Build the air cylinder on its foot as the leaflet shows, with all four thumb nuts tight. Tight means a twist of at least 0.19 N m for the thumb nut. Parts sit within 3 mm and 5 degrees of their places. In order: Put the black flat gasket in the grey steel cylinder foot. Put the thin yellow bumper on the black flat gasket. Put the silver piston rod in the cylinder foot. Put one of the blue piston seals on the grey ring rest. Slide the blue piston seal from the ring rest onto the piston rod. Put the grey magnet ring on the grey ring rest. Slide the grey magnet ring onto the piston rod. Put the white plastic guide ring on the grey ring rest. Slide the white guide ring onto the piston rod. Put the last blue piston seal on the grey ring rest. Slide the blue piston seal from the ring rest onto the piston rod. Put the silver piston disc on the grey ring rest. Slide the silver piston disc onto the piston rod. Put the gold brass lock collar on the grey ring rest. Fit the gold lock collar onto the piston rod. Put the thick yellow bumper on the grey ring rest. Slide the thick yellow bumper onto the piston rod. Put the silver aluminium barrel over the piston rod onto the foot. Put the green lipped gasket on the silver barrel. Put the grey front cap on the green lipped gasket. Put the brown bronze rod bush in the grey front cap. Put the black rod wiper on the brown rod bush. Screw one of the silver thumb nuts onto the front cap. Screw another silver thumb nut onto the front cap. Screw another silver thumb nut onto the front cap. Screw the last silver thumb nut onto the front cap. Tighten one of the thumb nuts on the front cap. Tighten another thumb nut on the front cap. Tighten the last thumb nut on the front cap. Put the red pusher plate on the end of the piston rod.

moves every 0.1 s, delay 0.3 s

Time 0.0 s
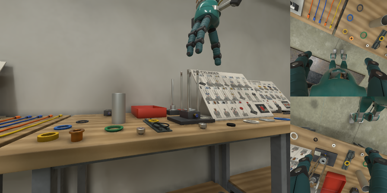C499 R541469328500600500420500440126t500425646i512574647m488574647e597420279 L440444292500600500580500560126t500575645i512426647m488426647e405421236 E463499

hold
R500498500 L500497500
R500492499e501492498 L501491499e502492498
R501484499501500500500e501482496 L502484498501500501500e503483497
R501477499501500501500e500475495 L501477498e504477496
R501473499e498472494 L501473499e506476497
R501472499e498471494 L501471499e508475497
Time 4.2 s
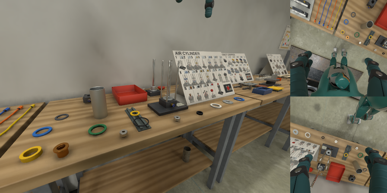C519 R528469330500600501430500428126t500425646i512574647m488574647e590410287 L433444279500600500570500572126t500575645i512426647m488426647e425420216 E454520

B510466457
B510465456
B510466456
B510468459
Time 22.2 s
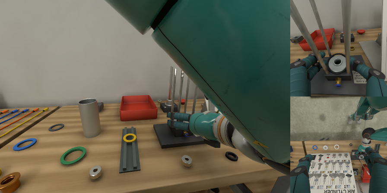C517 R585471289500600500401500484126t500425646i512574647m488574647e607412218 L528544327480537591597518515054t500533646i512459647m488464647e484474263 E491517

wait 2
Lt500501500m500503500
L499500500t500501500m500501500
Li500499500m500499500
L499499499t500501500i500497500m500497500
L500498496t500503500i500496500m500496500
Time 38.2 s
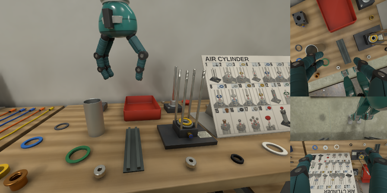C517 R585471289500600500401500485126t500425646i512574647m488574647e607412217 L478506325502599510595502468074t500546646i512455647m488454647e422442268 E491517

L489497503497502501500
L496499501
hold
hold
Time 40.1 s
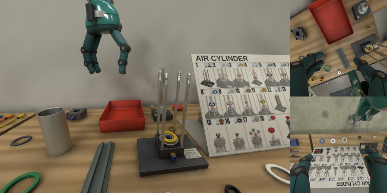C517 R585471289500600500401500485126t500425646i512574647m488574647e609412219 L470503327501600500593499464074t500546646i512455647m488454647e424444271 E491517

B526471498
B522475498
B518479499
B514484499
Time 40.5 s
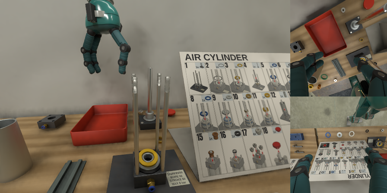C517 R585471289500600500401500485126t500425646i512574647m488574647e608412218 L470504327501600500593499464074t500546646i512455647m488454647e423444270 E491517

B509490500
hold
hold
hold
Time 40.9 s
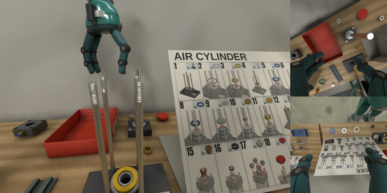C517 R585471289500600500401500485126t500425646i512574647m488574647e607412217 L470503327500600500593500464074t500546646i512455647m488454647e422444269 E491517

hold
hold
L507494504t500497500i500503500m500503500
L514489506t500489500i500512500m500511500
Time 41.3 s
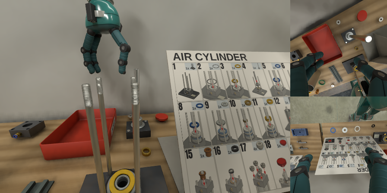C517 R585470289500600501401500485126t500425646i512574647m488574647e607412217 L470503327501600500593499464074t500546646i512455647m488454647e422444269 E491517

R500499499 L520487507t500488500i500512500m500512500
L522488508t500488500i500512500m500512500
L525487509
L526487507500500501500t500493499i500506499m500506499
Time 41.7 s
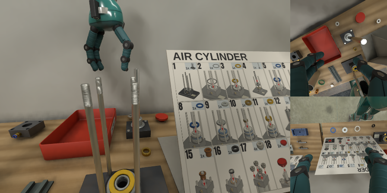C517 R585471289500600500401500485126t500425646i512574647m488574647e607412217 L474500328501600500593499464062t500540646i512461647m488460647e428444270 E491517

L524490505t500497500i500503500m500504500
L521495503t500494499i500504499m500505499
L514504502t500485496i500511498m500512498
L507510502t500498500i500502500m500502500
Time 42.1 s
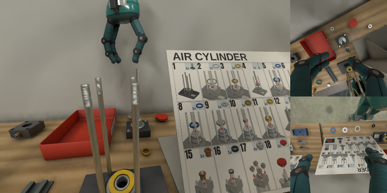C517 R585471289500600500401500485126t500425646i512574647m488574647e607412217 L484495331500600500593500464042t500529645i512471646m488470647e443444271 E491517

L502509501t500504501
hold
hold
hold
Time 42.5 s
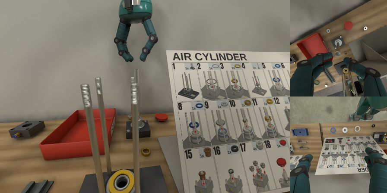C517 R585471289500600500401500485126t500425646i512574647m488574647e607412217 L490497332500600500593500464028t500522644i512476646m488477646e447446272 E491517

hold
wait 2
L500501501
hold
hold
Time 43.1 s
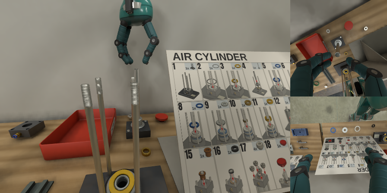C517 R585471289500600500401500485126t500425646i512574647m488574647e607412217 L490497332500600500593500464036t500527645i512474646m488474646e447446272 E491517

hold
L499505501
L499511501501500500500
L498513502
L498511502
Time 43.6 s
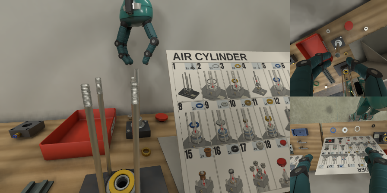C517 R585471289500600500401500485126t500425646i512574647m488574647e607412217 L490498333500600500593500464036t500527645i512474646m488474646e447446272 E491517

L500510501
L501509500
L501507499
L499506499
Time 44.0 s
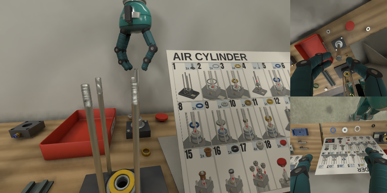C517 R585471289500600500401500485126t500425646i512574647m488574647e607412217 L489503333500600501593500464036t500527645i512474646m488474646e445449272 E491517

L499504500
hold
hold
hold
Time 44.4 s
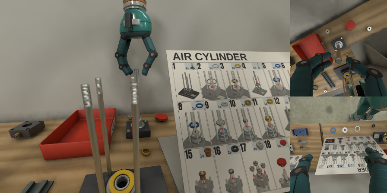C517 R585471289500600500401500485126t500425646i512574647m488574647e607412217 L489506333500600501593500464036t500527645i512474646m488474646e444450273 E491517

hold
L501500500t500496500i500504500m500505500
hold
L501500501t500496500i500504500m500505500
Lt500496500i500504500m500505500
Lt500496500i500504500m500505500
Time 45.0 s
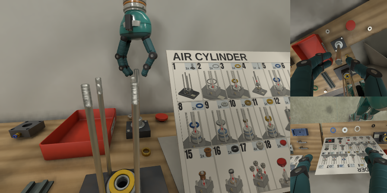C517 R585471289500600500401500485126t500425646i512574647m488574647e607412217 L489506333500600501593500464030t500524645i512477646m488477646e445450273 E491517

Lt500496500i500504500m500505500
Lt500496500i500504500m500505500
Lt500496500i500504500m500505500
Lt500496500i500504500m500505500
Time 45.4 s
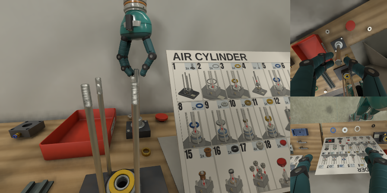C517 R585471289500600500401500485126t500425646i512574647m488574647e607412217 L489506333500600501593500464021t500520645i512481646m488483646e445450273 E491517

Lt500496500i500504500m500505500
Lt500496500i500504500m500505500
L500500500t500501500i500504500m500505500
L500500500499500500500i500504500m500500499
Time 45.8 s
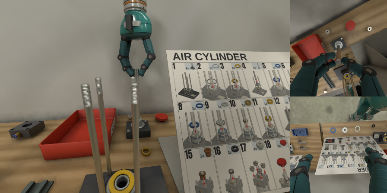C517 R585471289500600500401500485126t500425646i512574647m488574647e607412217 L489506333500600501593500464011t500515645i512485646m488489647e445450273 E491517

Li500504500m500499499
L501500501i500504500
Li500502500
Lt500491497i500505498m500507498
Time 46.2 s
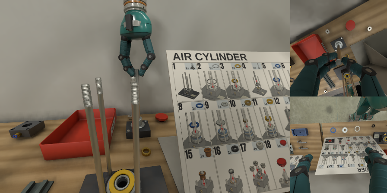C517 R585471289500600500401500485126t500425646i512574647m488574647e607412217 L489506333500600500593500464010t500516645i512490646m488490646e446450273 E491517

Lt500482492i500512494m500514494
Lt500476488i500517491m500520491
L500500500
Li500512494m500521490
